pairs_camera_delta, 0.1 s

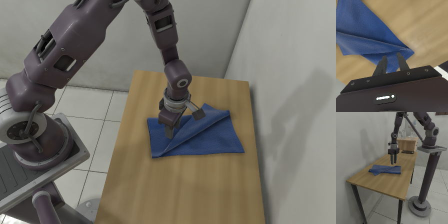R 15 58 765, -4 57 82, -50 70 -51, 34. Camera 1502, 3 -56 -83

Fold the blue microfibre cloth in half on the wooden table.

position x=+42 y=-35 z=+21 rotation rx=+0.4 ry=-4.6 rz=-7.3
